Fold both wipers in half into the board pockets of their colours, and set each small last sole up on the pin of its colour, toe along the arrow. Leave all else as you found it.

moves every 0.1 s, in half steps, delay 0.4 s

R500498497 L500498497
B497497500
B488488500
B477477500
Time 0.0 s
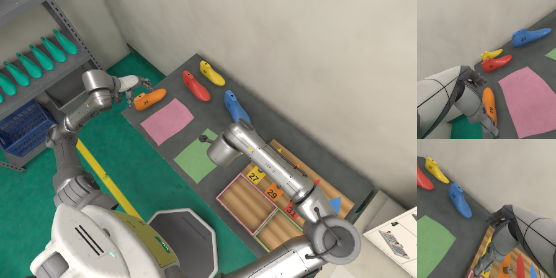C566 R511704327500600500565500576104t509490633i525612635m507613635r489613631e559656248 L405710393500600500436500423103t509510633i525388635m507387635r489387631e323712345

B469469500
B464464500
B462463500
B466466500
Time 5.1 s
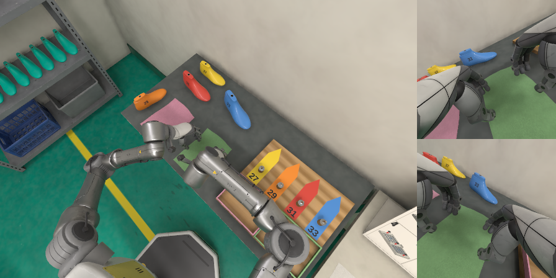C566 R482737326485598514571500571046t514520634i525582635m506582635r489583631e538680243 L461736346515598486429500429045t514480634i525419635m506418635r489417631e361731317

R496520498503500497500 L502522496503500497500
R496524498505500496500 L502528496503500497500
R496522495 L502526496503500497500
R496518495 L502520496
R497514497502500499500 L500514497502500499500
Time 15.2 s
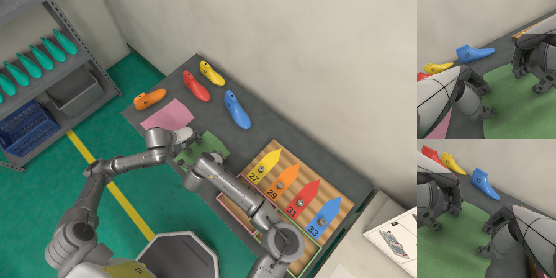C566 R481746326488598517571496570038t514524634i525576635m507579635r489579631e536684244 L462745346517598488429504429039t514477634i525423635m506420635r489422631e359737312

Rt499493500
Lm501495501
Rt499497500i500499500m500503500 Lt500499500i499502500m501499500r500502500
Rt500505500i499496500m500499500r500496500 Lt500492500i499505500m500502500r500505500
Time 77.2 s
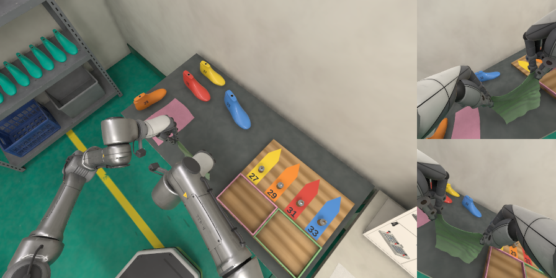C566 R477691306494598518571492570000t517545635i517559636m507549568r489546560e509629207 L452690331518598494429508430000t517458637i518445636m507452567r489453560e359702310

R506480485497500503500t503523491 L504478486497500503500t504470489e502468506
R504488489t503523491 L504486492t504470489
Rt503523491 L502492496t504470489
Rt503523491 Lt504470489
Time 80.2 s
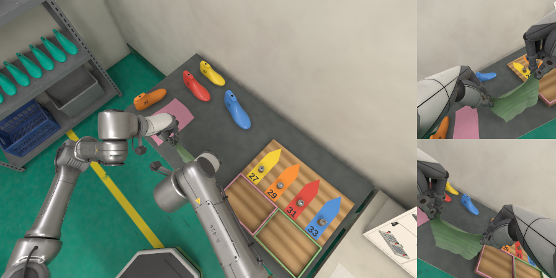C566 R480679300488599512571500570000t518545635i517558636m507549568r489546560e513626201 L455679325512599488429500430000t517458637i518445636m507452567r489453560e362686314

Rt503523491 Lt504470489
Rt503523491 Lt504470489
Rt503523491 Lt504470489
Rt503523491 Lt504470489
Rt503523491 Lt504470489
Rt503523491 Lt504470489
Rt503523491 Lt504470489
Rt503523491 Lt504470489
Rt503523491 Lt504470489
Rt503523491 Lt504470489
Rt503523491 Lt504470489
Rt503523491 Lt504470489
Rt503523491 Lt504470489
Rt503523491 Lt504470489
Rt503523491 Lt504470489
Rt503523491 Lt504470489
Rt503523491 Lt504470489
Rt503523491 Lt504470489
Rt503523491 Lt504470489
Rt503523491 Lt504470489
Rt503523491 Lt504470489
Rt503523491 Lt504470489
Rt503523491 Lt504470489
Rt503523491 Lt504470489
Rt503523491 Lt504470489
Rt503523491 Lt504470489
Rt503523491 Lt504470489
Rt503523491 Lt504470489
Rt503523491 Lt504470489
Rt503523491 Lt504470489
Rt503523491 Lt504470489
Rt503523491 Lt504470489
Rt503523491 Lt504470489
Rt503523491 Lt504470489
Rt503523491 Lt504470489
Rt503523491 Lt504470489
Rt503523491 Lt504470489
Rt503523491 Lt504470489
Rt503523491 Lt504470489
Rt503523491 Lt504470489
Rt503523491 Lt504470489
Rt503523491 Lt504470489
Rt503523491 Lt504470489
Rt503523491 Lt504470489
Rt503523491 Lt504470489
Rt503523491 Lt504470489
Rt503523491 Lt504470489
Rt503523491 Lt504470489
Rt503523491 Lt504470489
Rt503523491 Lt504470489
Rt503523491 Lt504470489
Rt503523491 Lt504470489
Rt503523491 Lt504470489
Rt503523491 Lt504470489
Rt503523491 Lt504470489
Rt503523491 Lt504470489
Rt503523491 Lt504470489
Rt503523491 Lt504470489
Rt503523491 Lt504470489
Rt503523491 Lt504470489
Rt503523491 Lt504470489
Rt503523491 Lt504470489
Rt503523491 Lt504470489
Rt503523491 Lt504470489
Rt503523491 Lt504470489
Rt503523491 Lt504470489
Rt503523491 Lt504470489
Rt503523491 Lt504470489
Rt503523491 Lt504470489
Rt503523491 Lt504470489
Rt503523491 Lt504470489
Rt503523491 Lt504470489
Rt503523491 Lt504470489
Rt503523491 Lt504470489
Rt503523491 Lt504470489
Rt503523491 Lt504470489
Rt503523491 Lt504470489
Rt503523491 Lt504470489
Rt503523491 Lt504470489
Rt503523491 Lt504470489
Rt503523491 Lt504470489
Rt503523491 Lt504470489
Rt503523491 Lt504470489
Rt503523491 Lt504470489 B503495500
Rt503523491 Lt504470489 B509484500
Rt503523491 L506498495t504470489 B516471500
Rt503523491 Lt504470489 B522460499
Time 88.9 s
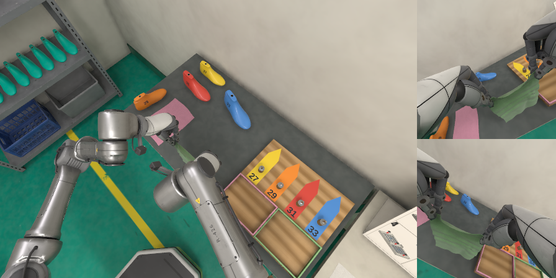C566 R480679300488599512571500570000t518545635i517558636m507549568r489546560e513626201 L455679325512599488429500430000t517458637i518445636m507452567r489453560e362686314

Rt503523491 Lt504470489 B526454499
R502498496501500502500t503523491 Lt504470489 B526454500
Rt503523491 Lt504470489 B523459500
Rt503523491 Lt504470489 B518468500
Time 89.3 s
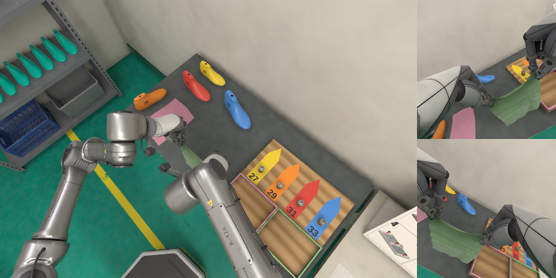C566 R492679297489599512571500570000t518545635i517558636m507549568r489546560e526626197 L468678322513598488428501430000t517458637i518445636m507452567r489453560e376686311

Rt503523491 Lt504470489 B511481500
Rt503523491 Lt504470489
Rt503523491 Lt504470489
Rt503523491 Lt504470489
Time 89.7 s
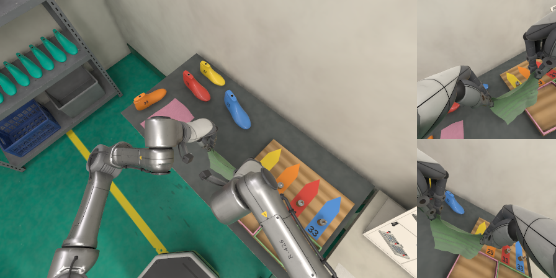C566 R512680294488598512571500570000t518545635i517558636m507549568r489546560e542626194 L487679318512599488428500430000t517458637i518445636m507452567r489453560e391686308

Rt503523491 Lt504470489
Rt503523491 Lt504470489
Rt503523491 Lt504470489
Rt503523491 Lt504470489
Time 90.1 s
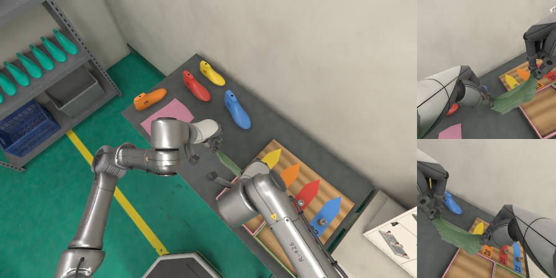C566 R514679293488599512571500570000t518545635i517558636m507549568r489546560e548625193 L489678318512599488428501430000t517458637i518445636m507452567r489453560e397686307

Rt503523491 Lt504470489
Rt503523491 Lt504470489
Rt503523491 Lt504470489
Rt503523491 Lt504470489
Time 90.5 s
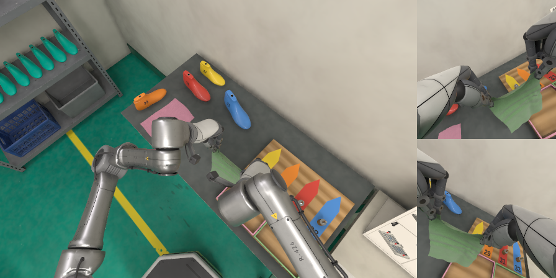C566 R515679293488598512572500570000t518545635i517558636m507549568r489546560e548626193 L490679318512599488428500430000t517458637i518445636m507452567r489453560e397686307

Rt503523491 Lt504470489
Rt503523491 Lt504470489
Rt503523491 Lt504470489
Rt503523491 Lt504470489
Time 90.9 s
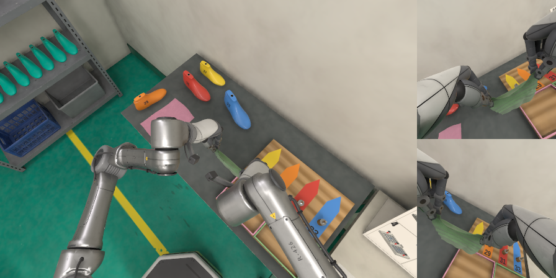C566 R515679293488599512571500570000t518545635i517558636m507549568r489546560e548626193 L490679318512599488428500430000t517458637i518445636m507452567r489453560e397686307

Rt503523491 Lt504470489
R502498496t503523491 L502498496t504470489
R505498493t503523491 L505498493t504470489
R510498487t503523491 L510498487t504470489
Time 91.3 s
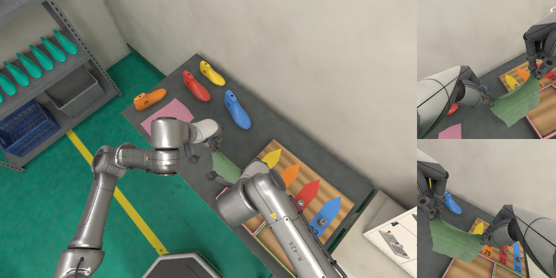C566 R515679293488599512571500570000t518545635i517558636m507549568r489546560e548626193 L490678318512599488428500430000t517458637i518445636m507452567r489453560e397686307

R518498480t503523491 L518498480t504470489
R528498471t503523491 L528498471t504470489
R538498464t503523491 L538498464t504470489
R544498459t503523491 L545496458t504470489e528476500
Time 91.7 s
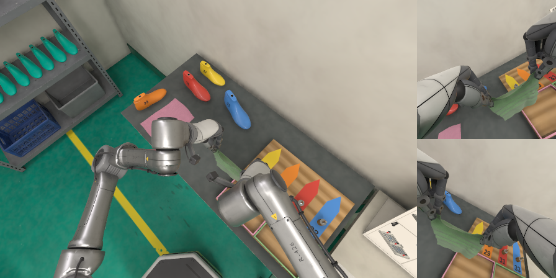C566 R515679293488599512571500570000t518545635i517558636m507549568r489546560e548626193 L490679318512599488428500430000t517458637i518445636m507452567r489453560e397686307

R547498456t503523491 L548498455t504470489e531472500
R547498453t503523491 L547498456t504470489e543486496
R549498452t503523491 L550498454t504470489e553496492
R550496454t503523491 L550496454t504470489
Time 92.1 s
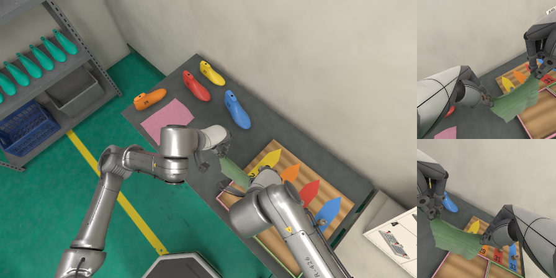C566 R523680286488598513571500570000t518545635i517558636m507549568r489546560e555626185 L499679310512599488428500430000t517458637i518445636m507452567r489453560e404683307

R548500455t503523491 L549500452t504470489
R547498456t503523491 L547498453t504470489
R548498455t503523491 L547498453t504470489
R548498455t503523491 L548498455t504470489
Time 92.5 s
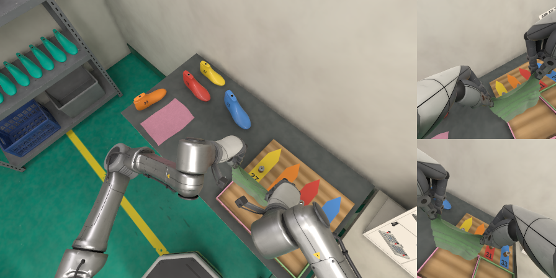C566 R533680277488598513571500570000t518545635i517558636m507549568r489546560e560626176 L508679302512599488428500430000t517458637i518445636m507452567r489453560e411681306

R548498455t503523491 L548498455499498498500t504470489
R546500455t503523491 L546498455t504470489
R546498455498500501500t503523491 L546498455t504470489
R546498455t503523491 L546498455t504470489
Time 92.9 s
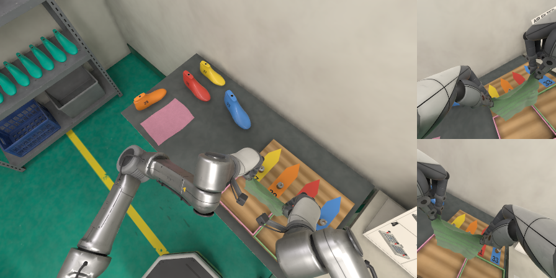C566 R544679268488598513571500570000t518545635i517558636m507549568r489546560e566628164 L519679292512599488428500430000t517458637i518445636m507452567r489453560e423680304

R545500458t503523491e510508453 L545500458t504470489
R542500460t503523491 L544500462t504470489
R538502464t503523491 L537502467t504470489
R533504470t503523491 L531504469t504470489
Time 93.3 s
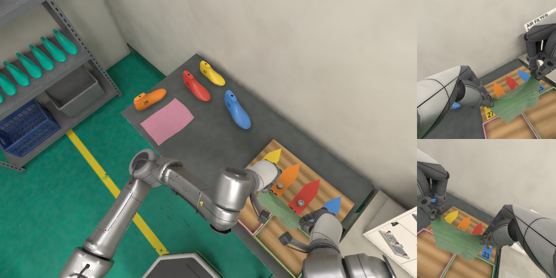C566 R555680258487598512571500570000t518545635i517558636m507549568r489546560e570631152 L530679283512598488429500430000t517458637i518445636m507452567r489453560e435678299

R530504473t503523491 L530506473t504470489
R527506476t503523491 L527508476t504470489
R523508478t503523491 L522508477t504470489
R522508479t503523491 L521508478t504470489
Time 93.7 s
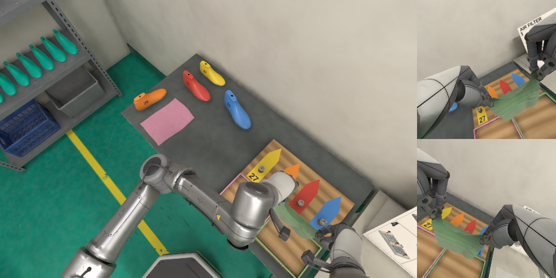C566 R564680249487598512571501570000t518545635i517558636m507549568r489546560e572633141 L540679275512599488429500430000t517458637i518445636m507452567r489453560e445677294

R520506481t503523491 L520506481t504470489
R517506483t503523491 L519506482t504470489
R514504486t503523491 L514506486t504470489
R508502491t503523491 L508504491t504470489
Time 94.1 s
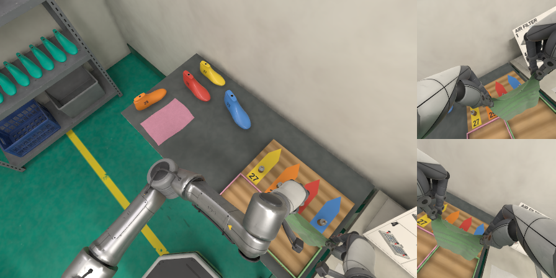C566 R571682244487598512571501570000t518545635i517558636m507549568r489546560e573635134 L547681269512598488429500429000t517458637i518445636m507452567r489453560e451677290

R503500495t503523491 Lt504470489
Rt503523491 L499498498t504470489
R496498498t503523491 Lt504470489
Rt503523491 Lt504470489
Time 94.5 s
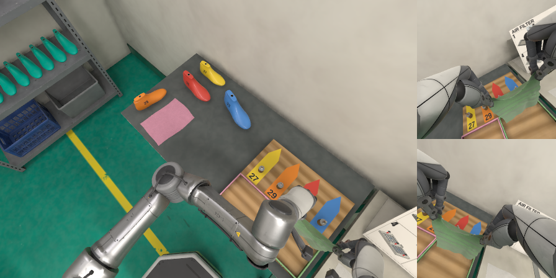C566 R575684241487598512571501570000t518545635i517558636m507549568r489546560e574637130 L551683266512598488429500430000t517458637i518445636m507452567r489453560e455677287

Rt503523491 Lt504470489
R497498500t503523491 Lt504470489
Rt503523491 Lt504470489
Rt503523491 Lt504470489
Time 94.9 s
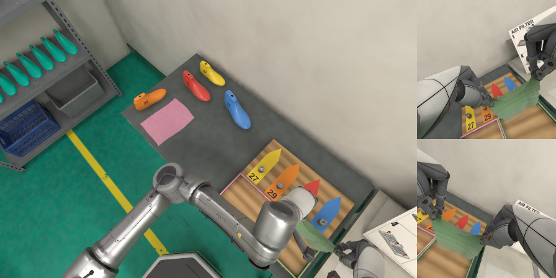C566 R576684240487598512571501570000t518545635i517558636m507549568r489546560e574637129 L552683265512598488429500430000t517458637i518445636m507452567r489453560e455677287

R494498502t503523491 L493498501t504470489
Rt503523491 Lt504470489
Rt503523491 Lt504470489
Rt503523491 Lt504470489
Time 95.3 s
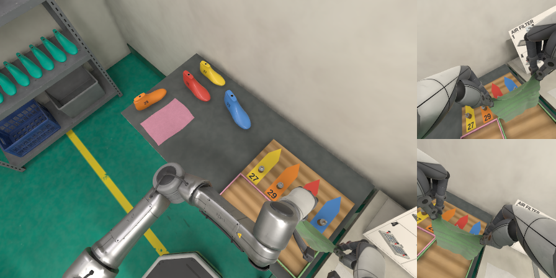C566 R576684240487598512571501570000t518545635i517558636m507549568r489546560e574637129 L552683265513598488429500430000t517458637i518445636m507452567r489453560e455677287

Rt503523491 Lt504470489
Rt503523491 Lt504470489
Rt503523491 Lt504470489
Rt503523491 Lt504470489
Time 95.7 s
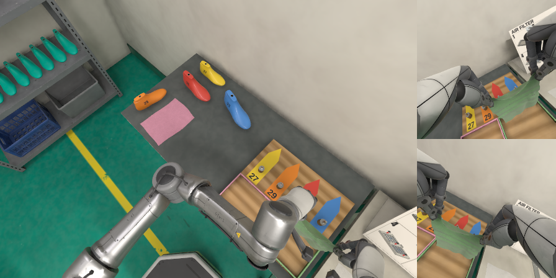C566 R575684241487598512571501570000t518545635i517558636m507549568r489546560e574637130 L551683266513598488429500429000t517458637i518445636m507452567r489453560e455677287

Rt503523491 Lt504470489
Rt503523491 Lt504470489
Rt503523491 Lt504470489
Rt503523491 Lt504470489
Rt503523491 Lt504470489
Rt503523491 Lt504470489
Rt503523491 Lt504470489
Rt503523491 Lt504470489
Rt503523491 Lt504470489
Rt503523491 Lt504470489
Rt503523491 Lt504470489
Rt503523491 Lt504470489
Rt503523491 Lt504470489
R498500501t503523491 L497500503t504470489
R498502504t503523491 L498502504t504470489
R499504506t503523491 L499506506t504470489
R501506507t503523491 L501508507t504470489
R502508509t503523491 L502506509t504470489
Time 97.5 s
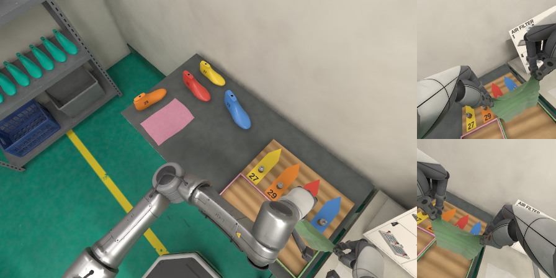C566 R575684241487598512571501570000t518545635i517558636m507549568r489546560e574637130 L551683266513598488429500430000t517458637i518445636m507452567r489453560e455677287

R503508510t503523491 L502506509t504470489
R501506507t503523491 L501508507t504470489e497498503
R500506503t503523491 L499508506t504470489e497498503
R498506501t503523491 L498506501t504470489e502504499
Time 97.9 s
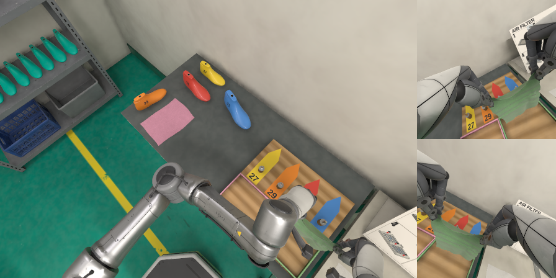C566 R576685242487598512571501570000t518545635i517558636m507549568r489546560e574638131 L552685267512598488429500429000t517458637i518445636m507452567r489453560e455678287

R497508500t503523491 L497506500t504470489
R496508498t503523491 L496508498t504470489
R492508496t503523491 L492508496t504470489
R488506492t503523491 L488508492t504470489
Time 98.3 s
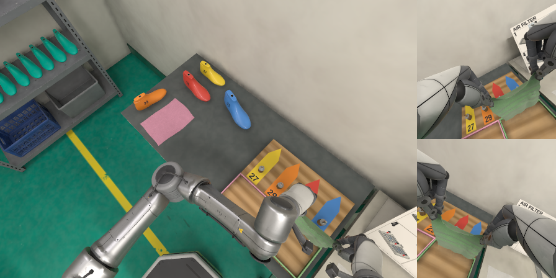C566 R577688244487598512571501570000t518545635i517558636m507549568r489546560e575638132 L553687269512598488429500429000t517458637i518445636m507452567r489453560e454678288

R485506489t503523491 L485508489t504470489
R484508487t503523491 L484508487t504470489
R483512486t503523491 L483510486t504470489
R480516485t503523491 L482516484500500503500t504470489
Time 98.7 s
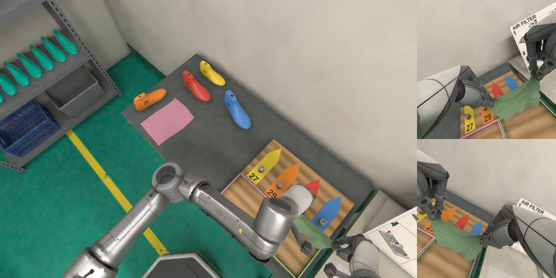C566 R576690243487598512571501570000t518545635i517558636m507549568r489546560e575639132 L552689268513598488429500430000t517458637i518445636m507452567r489453560e453680288

R479518484498500501500t503523491 L480520485t504470489
R480520482t503523491 L480520482498500501500t504470489
R480520482t503523491 L480518482t504470489
R478520482498498501500t503523491 L479520481498500501500t504470489
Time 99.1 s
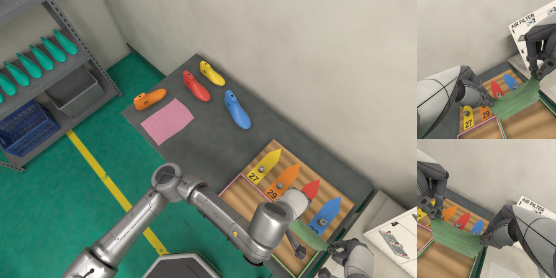C566 R573693240487598512571500570000t518545635i517558636m507549568r489546560e575639129 L549692265513598488429500429000t517458637i518445636m507452567r489453560e452683288

R478520482t503523491 L479520484t504470489
R479520484498500501500t503523491 L479520484498500501500t504470489
R480518482t503523491e497500497 L480520482t504470489
R480518482498500501500t503523491 L480520482498500501500t504470489
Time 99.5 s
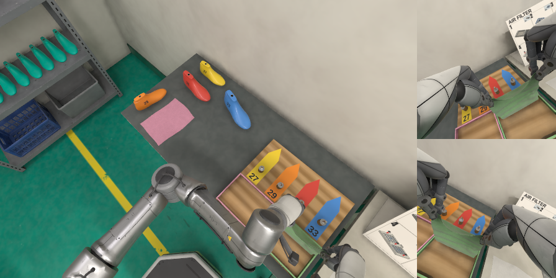C566 R570698236487598512571501570000t518545635i517558636m507549568r489546560e575641127 L545697261512598487429499429000t517458637i518445636m507452567r489453560e451687289

R480518482t503523491 L480520482500500503500t504470489
R480520482497500500500t503523491 L480520482t504470489e491500508
R480522482t503523491 L480520482498500501500t504470489e484484516
R480520482498500501500t503523491 L479520484t504470489e486490511
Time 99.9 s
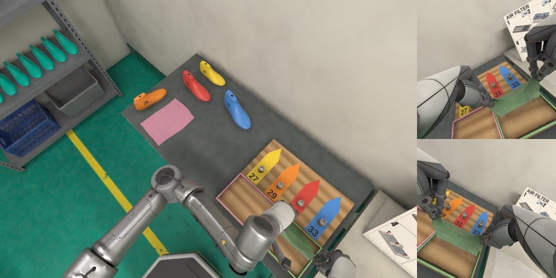C566 R566702233486598511571502570000t518545635i517558636m507549568r489546560e575641125 L542701258511598486429498429000t517458637i518445636m507452567r489453560e449691289

R480520482t503523491 L480520482498500501500t504470489
R480520482498500501500t503523491 L482520484t504470489
R480520482t503523491 L482520484498502501500t504470489
R480520485498500501500t503523491 L479522484497500503500t504470489
